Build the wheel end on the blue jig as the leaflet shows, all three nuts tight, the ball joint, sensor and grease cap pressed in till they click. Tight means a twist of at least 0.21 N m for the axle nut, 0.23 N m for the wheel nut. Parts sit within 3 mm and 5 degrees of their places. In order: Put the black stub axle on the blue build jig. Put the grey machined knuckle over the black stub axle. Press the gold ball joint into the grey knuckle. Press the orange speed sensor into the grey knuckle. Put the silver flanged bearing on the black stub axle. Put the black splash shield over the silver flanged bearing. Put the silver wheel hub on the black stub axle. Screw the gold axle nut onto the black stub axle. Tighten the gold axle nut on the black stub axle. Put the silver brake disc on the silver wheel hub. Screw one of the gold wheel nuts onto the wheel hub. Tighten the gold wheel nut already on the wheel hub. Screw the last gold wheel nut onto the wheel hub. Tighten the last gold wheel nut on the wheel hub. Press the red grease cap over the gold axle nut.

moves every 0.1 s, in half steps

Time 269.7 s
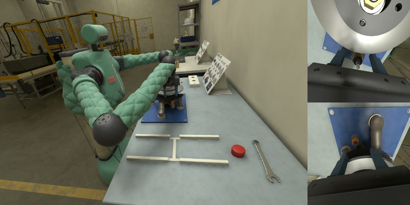C527 R516598462498599512400499495060e450571353 L514598517501599488400500497061e523561648

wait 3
L497488483
R496492522 L497490483
R496494522
R496494522 L497490483
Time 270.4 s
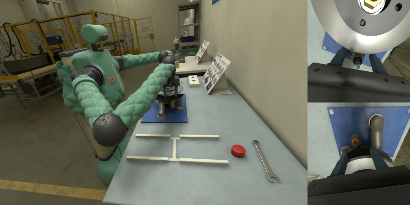C527 R516598462498599512400499495060e450571353 L514599517501599488400500496061e523561648

R496494522 L497492483
R496494522 L497492483
R496494522 L497492483
hold
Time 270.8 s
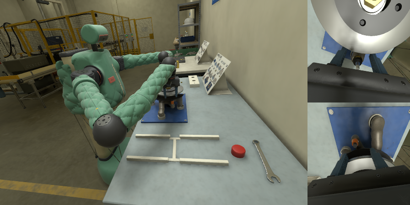C527 R516599462498599512400499495060e450571353 L514600517501599488400500496061e523562648

R496492522 L497492483
R496492522 L499492484
R496492522
hold
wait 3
